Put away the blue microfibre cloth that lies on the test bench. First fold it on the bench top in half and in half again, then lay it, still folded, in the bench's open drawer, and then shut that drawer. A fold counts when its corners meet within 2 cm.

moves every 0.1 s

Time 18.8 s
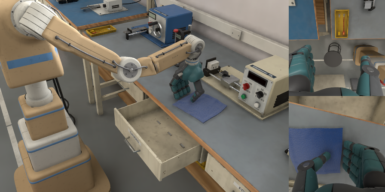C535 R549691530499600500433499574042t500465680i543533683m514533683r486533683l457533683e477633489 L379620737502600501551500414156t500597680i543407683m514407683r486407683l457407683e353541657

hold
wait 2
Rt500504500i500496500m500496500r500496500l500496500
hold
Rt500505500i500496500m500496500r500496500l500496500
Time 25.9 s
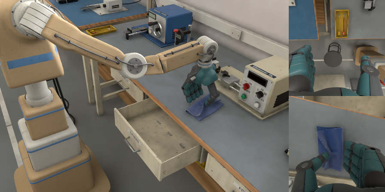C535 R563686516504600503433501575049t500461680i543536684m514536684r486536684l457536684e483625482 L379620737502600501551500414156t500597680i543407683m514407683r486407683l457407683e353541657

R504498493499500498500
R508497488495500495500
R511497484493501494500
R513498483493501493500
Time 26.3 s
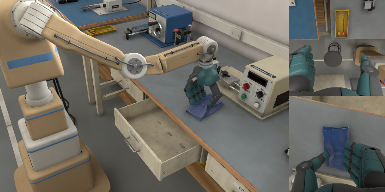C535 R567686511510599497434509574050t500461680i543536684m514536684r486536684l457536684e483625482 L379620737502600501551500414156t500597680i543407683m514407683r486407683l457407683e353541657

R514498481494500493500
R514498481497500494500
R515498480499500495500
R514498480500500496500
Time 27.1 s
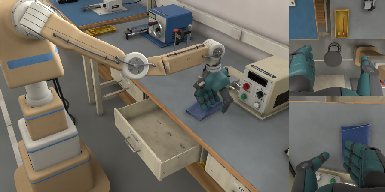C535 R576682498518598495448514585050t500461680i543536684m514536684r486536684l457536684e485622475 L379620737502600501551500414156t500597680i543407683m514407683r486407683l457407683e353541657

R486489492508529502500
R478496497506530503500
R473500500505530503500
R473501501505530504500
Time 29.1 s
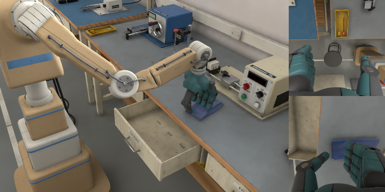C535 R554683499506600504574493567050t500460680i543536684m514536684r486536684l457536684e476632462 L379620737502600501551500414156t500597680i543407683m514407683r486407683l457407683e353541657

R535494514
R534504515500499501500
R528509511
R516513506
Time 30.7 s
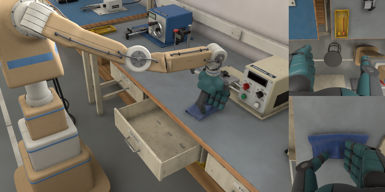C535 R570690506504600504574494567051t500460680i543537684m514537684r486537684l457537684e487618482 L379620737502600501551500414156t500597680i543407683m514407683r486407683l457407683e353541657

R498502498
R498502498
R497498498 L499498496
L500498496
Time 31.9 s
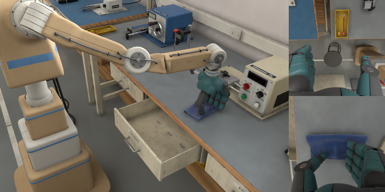C535 R569690505504600504574494567067t500452681i543545684m514545684r486545684l457545684e486618481 L379620737502600501551500414156t500597680i543407683m514407683r486407683l457407683e353541657

R494500494
R494500494t500492500
R495500495
R496500496t500498500i500499500m500499500r500499500l500499500
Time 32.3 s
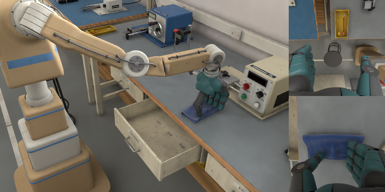C535 R568690504504600504574495567076t500445681i543547684m514547684r486547684l457547684e485621478 L379620737502600501551500414156t500597680i543407683m514407683r486407683l457407683e353541657

Rt500507500i500497500m500497500r500497500l500497500
Rt500514498i500495499m500495499r500495499l500495499
Rt500520497i500493499m500493499r500493499l500493499
Rt500515498i500494499m500494499r500494499l500494499
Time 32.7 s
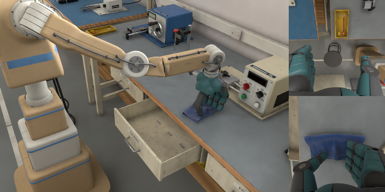C535 R568690504504600504574495567059t500457679i543541683m514541683r486541683l457541683e485621478 L379620737502600501551500414156t500597680i543407683m514407683r486407683l457407683e353541657

Rt500509500i500494500m500494500r500494500l500494500
Ri500495500m500495500r500495500l500495500
Rt500501501i500496500m500496500r500496500l500496500
Ri500497500m500497500r500497500l500497500
hold
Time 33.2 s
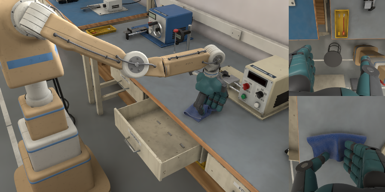C535 R568690504504600504574494567047t500462679i543535683m514535683r486535683l457535683e485621478 L379620737502600501551500414156t500597680i543407683m514407683r486407683l457407683e353541657

Rt500498501
R499500499499500501500
R499500499498500502500
R498500499498500502500
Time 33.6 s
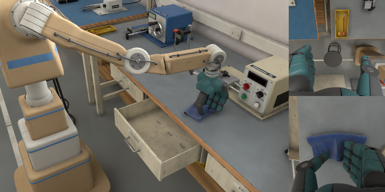C535 R568691504502600502574497567048t500461680i543534683m514534683r486534683l457534683e486619480 L379620737502600501551500414156t500597680i543407683m514407683r486407683l457407683e353541657

hold
hold
hold
hold
R498500498
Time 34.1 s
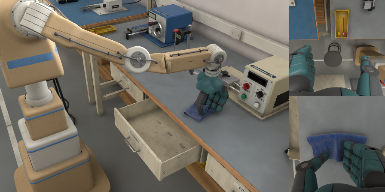C535 R568691504501600501574498567048t500461680i543534683m514534683r486534683l457534683e487618481 L379620737502600501551500414156t500597680i543407683m514407683r486407683l457407683e353541657

hold
hold
Ri500500501m500500501r500500501l500500501
R497500498500501500500
R497500498499501501500t500499500
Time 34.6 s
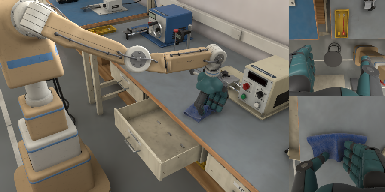C535 R568691504501600501574499567048t500461680i543535684m514535684r486535684l457535684e487618482 L379620737502600501551500414156t500597680i543407683m514407683r486407683l457407683e353541657

R498500498499500502500i500499500m500499500r500499500l500499500
hold
R497500498
hold
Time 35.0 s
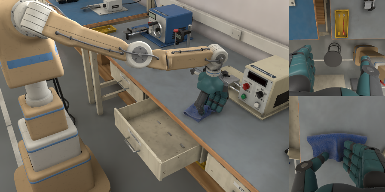C535 R568691504499600500574500567048t500460680i543534683m514534683r486534683l457534683e488615484 L379620737502600501551500414156t500597680i543407683m514407683r486407683l457407683e353541657

hold
R495500496t500499500i500501500m500501500r500501500l500501500
R494500495t500489502i500512502m500512502r500512502l500512502
R494500495499500500500t500473501i500529501m500529501r500529501l500529501
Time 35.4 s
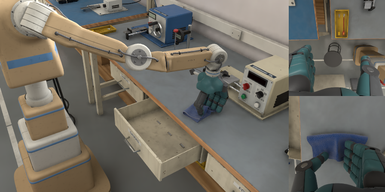C535 R567691503499600500574500567057t500456681i543539684m514539684r486539684l457539684e487616483 L379620737502600501551500414156t500597680i543407683m514407683r486407683l457407683e353541657

R494500495t500466500i500535500m500535500r500535500l500535500
R494501495t500468499i500531498m500531498r500531498l500528499
R494501495t500473497i500524497m500524497r500517498
R494500495t500478496i500517497m500517497r500507499l500507499
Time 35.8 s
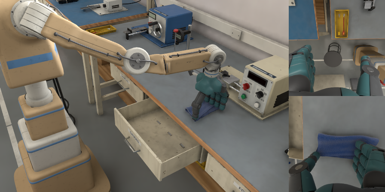C535 R566691502499600500574501567123t500425681i543573684m514573684r486573684l457573684e486619480 L379620737502600501551500414156t500597680i543407683m514407683r486407683l457407683e353541657

R495500495t500484496
R496499495t500496499i500505499m500505499r500499500l500499500
R495499495t500510502i500497501m500497501r500495501l500495501
R495499495t500507502r500496501l500496501
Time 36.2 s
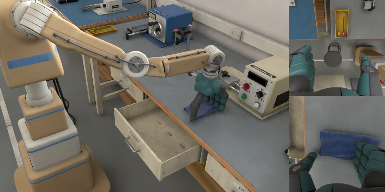C535 R565691501500600500574500567130t500420679i543575683m514575683r486575683l457575683e485622478 L379620737502600501551500414156t500597680i543407683m514407683r486407683l457407683e353541657

R495498496t500508502i500496501m500496501
R495496496t500513503i500494501m500494501r500494501l500494501
R495493496t500503501i500499500m500499500r500499500l500499500
R497488497t500508501i500497500m500497500r500497500l500497500
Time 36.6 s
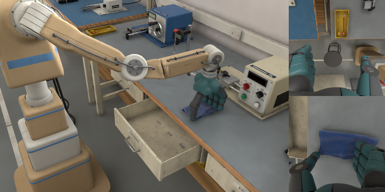C535 R563689500500600499574501567118t500428682i543571684m514571684r486571684l457571684e484623475 L379620737502600501551500414156t500597680i543407683m514407683r486407683l457407683e353541657

R498485498t500511500i500496500m500496500r500496500l500496500
R498485498t500508500i500497500m500497500r500497500l500497500
R498486499t500494499i500502500m500502500r500502500l500502500
R499491499
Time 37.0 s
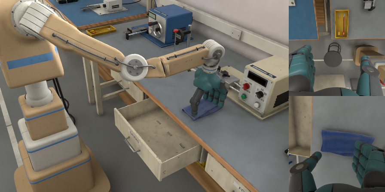C535 R563684500500600499574501567112t500432681i543570684m514570684r486570684l457570684e484623474 L379620737502600501551500414156t500597680i543407683m514407683r486407683l457407683e353541657

hold
hold
hold
R495499499501502499500t500501500i500499500m500499500r500499500l500499500
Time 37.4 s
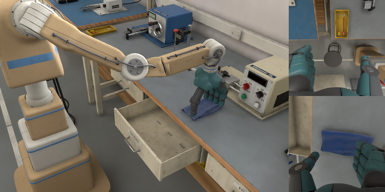C535 R563684500500600499574501567120t500426681i543572684m514572684r486572684l457572684e484622474 L379620737502600501551500414156t500597680i543407683m514407683r486407683l457407683e353541657

R490499499501503499500t500507500i500493500m500493500r500493500l500493500
R486499499502504498500t500511500i500489500m500489500r500489500l500489500
R484499500502505498500i500489500m500489500r500489500l500489500
R482500500502506498500t500510500i500489500m500489500r500489500l500489500
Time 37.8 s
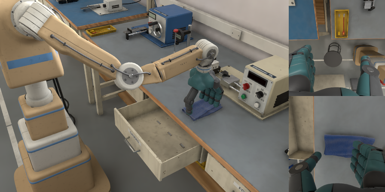C535 R557684500503600501579497562101t500434681i543561684m514561684r486561684l457561684e480628468 L379620737503600501551500414156t500597680i543407683m514407683r486407683l457407683e353541657

R483500500502506498500t500511500i500489500m500489500r500489500l500489500
R484501499502505499500t500511500i500489500m500489500r500489500l500489500
R485502499502504499500t500511500i500489500m500489500r500489500l500489500
R487502498502503500500t500511499i500488499m500488499r500488499l500488499
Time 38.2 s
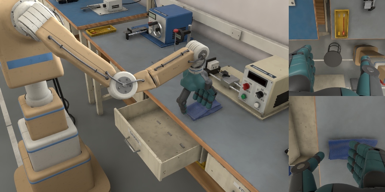C535 R551684501506600503583493556077t500445681i543548684m514548684r486548684l457548684e474634462 L379620737502600501551500414156t500597680i543407683m514407683r486407683l457407683e353541657

R490502497501502500500t500511499i500488499m500488499r500488499l500488499
R493503496t500512500i500495500m500495500r500495500l500495500
R495503497t500511500i500495500m500495500r500495500l500495500
R497501497t500502500i500499500m500499500r500499500l500499500
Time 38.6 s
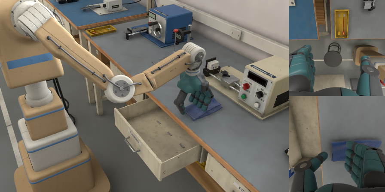C535 R548686500506600504584493555058t500456681i543539684m514539684r486539684l457539684e472636459 L379620737502600501551500414156t500597680i543407683m514407683r486407683l457407683e353541657

Rt500509498i500494499m500494499r500494499l500494499
Rt500504500i500497500m500497500r500497500l500497500
Rt500509499i500497500m500497500r500497500l500497500
R499500499t500501500i500500501m500500501r500500501l500500501
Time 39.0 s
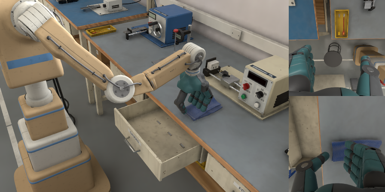C535 R548686500506600504584493555048t500462680i543536683m514536683r486536683l457536683e472636459 L379620737502600501551500414156t500597680i543407683m514407683r486407683l457407683e353541657

R499506499
R499512499
R499513499501501500500t500499501
R500511499
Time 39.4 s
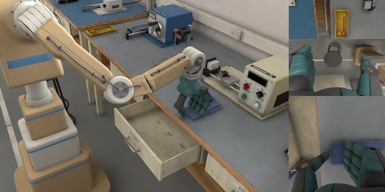C535 R548691500506600504584493554050t500461680i543537684m514537684r486537684l457537684e471638460 L379620737502600501551500414156t500597680i543407683m514407683r486407683l457407683e353541657

R499506499500500500500
R497504497
R489503493501501499500i500500499m500500499r500500499l500500499
R479503487502502498500t500499500
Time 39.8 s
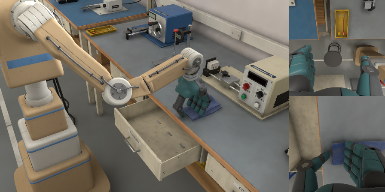C535 R546691499507600505584492553048t500463680i543536684m514536684r486536684l457536684e470639458 L379620737502600501551500414156t500597680i543407683m514407683r486407683l457407683e353541657

R472503481503503497500
R470504480504503495500t500496501
R476504485506501491500
R484503490509500487500t500498500
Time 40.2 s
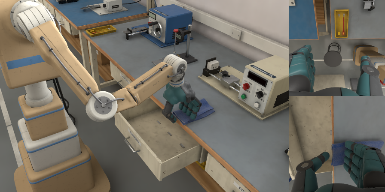C535 R535692493519598511584479550050t500461681i543537683m514537683r486537683l457537683e458643441 L379620737503600501551500414156t500597680i543407683m514407683r486407683l457407683e353541657

R489504493510500485500m500500501r500500501
R491504494510500485500
R491505494510499485500
R491507494511499484500
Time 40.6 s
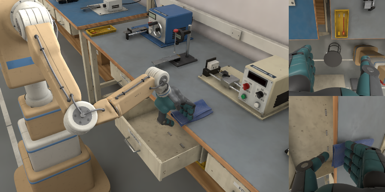C535 R532695491540589524576453545051t500460680i543537683m514537683r486537683l457537683e442642425 L379620737502600501551500414156t500597680i543407683m514407683r486407683l457407683e353541657

R492508495511500484500
R494507495511500484500t500501500
R495508496510500484500
R495508496510500483500
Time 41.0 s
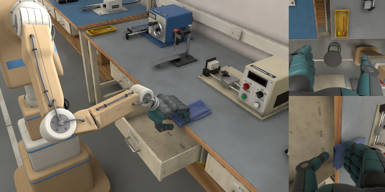C535 R530698490559572536562431536051t500460680i543537683m514537683r486537683l457537683e426643417 L379620737502600501551500414156t500597680i543407683m514407683r486407683l457407683e354541657

R495508496510500483500
R495508496510500484500m500499500r500499500l500499500
R495507497508500487500
R496504497506500491500
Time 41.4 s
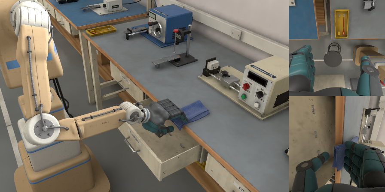C535 R529700489573553544545415527050t500461680i543537683m514537683r486537683l457537683e412647418 L379620737503600501551500414156t500597680i543407683m514407683r486407683l457407683e354541657

R498501497503500495500
hold
hold
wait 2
R502496500t500503500i500497500m500497500r500497500l500497500
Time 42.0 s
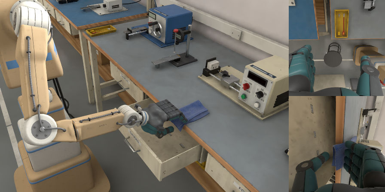C535 R528700489574550545543413525050t500461680i543537683m514537683r486537683l457537683e410648418 L379620737502600501551500414156t500597680i543407683m514407683r486407683l457407683e354541657

R504493501t500505500i500495500m500495500r500495500l500495500
R506492502i500495500m500495500r500495500l500495500
R506493503t500505500i500495500m500495500r500495500l500495500
R503493502t500505500i500495500m500495500r500495500l500495500
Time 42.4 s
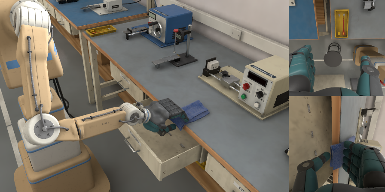C535 R531698490574550545543413525041t500465680i543532683m514532683r486532683l457532683e412647418 L379620737502600502551500414156t500597680i543407683m514407683r486407683l457407683e354541657

R500493500t500505500i500495500m500495500r500495500l500495500
R498494498t500505500i500495500m500495500r500495500l500495500
R498495497t500505500i500495500m500495500r500495500l500495500
R497496497t500505500i500495500m500495500r500495500l500495500
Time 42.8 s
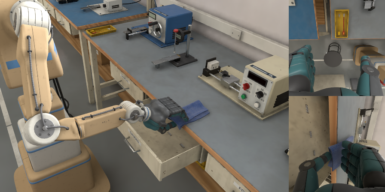C535 R531696490574550545543413525030t500470680i543526683m514526683r486526683l457526683e413646417 L379620737502600501551500414156t500597680i543407683m514407683r486407683l457407683e354541657

R497496498t500505500i500495500m500495500r500495500l500495500
R498497498t500504500i500495500m500495500r500495500l500495500
R498497498t500504500i500495500m500495500r500495500l500495500
R498498498t500504500i500495500m500495500r500495500l500495500
